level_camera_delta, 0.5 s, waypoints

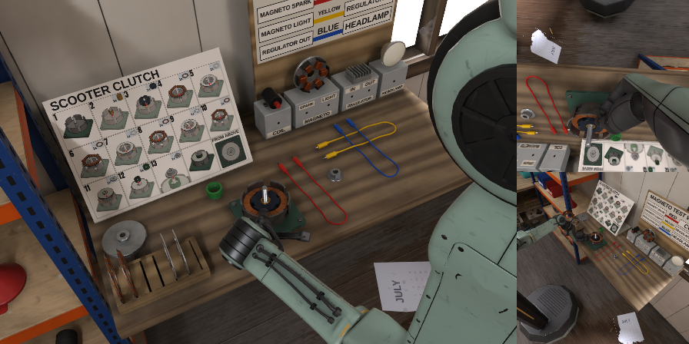R -38 802 627, 10 25 96, -18 96 -23, 0, tips 20 46 148, 22 62 150, 8 54 76, -14 52 67. Camera 856, -4 72 69, 100 6 0

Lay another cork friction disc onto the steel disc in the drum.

R498501498501502483500t500499500i500501500m500500500r500500500
